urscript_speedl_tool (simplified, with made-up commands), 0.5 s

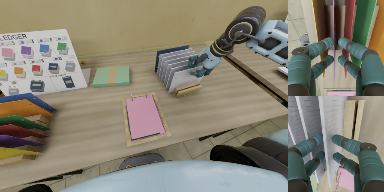R 245 304 370, -10 95 30, 32 32 -89, 12, tips 19 -27 131, 19 1 126, -19 1 127, -19 -27 131. L -510 266 55, 0 100 0, -21 0 98, 6, tips 19 11 131, 19 -11 131, -19 -11 131, -19 11 131. Base. Camera 447, 0 80 59, 100 0 0

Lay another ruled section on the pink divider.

right: speedl(in_tool([0.000, 0.000, 0.000, 0.00, 0.00, 0.00]), a=5)
right: rq_move(255)
right: set_thumb([0.000, 0.028, 0.000])
right: set_index([0.000, -0.009, -0.010])
right: set_middle([0.000, -0.009, -0.008])
right: set_ring([0.000, 0.018, 0.000])
left: speedl(in_tool([0.000, 0.000, 0.000, 0.00, 0.00, 0.00]), a=5)
left: rq_move(240)
left: set_thumb([0.000, 0.000, 0.000])
left: set_index([0.000, 0.000, 0.000])
left: set_middle([0.000, 0.000, 0.000])
left: set_ring([0.000, 0.000, 0.000])
set_base([0.000, 0.000, 0.000])
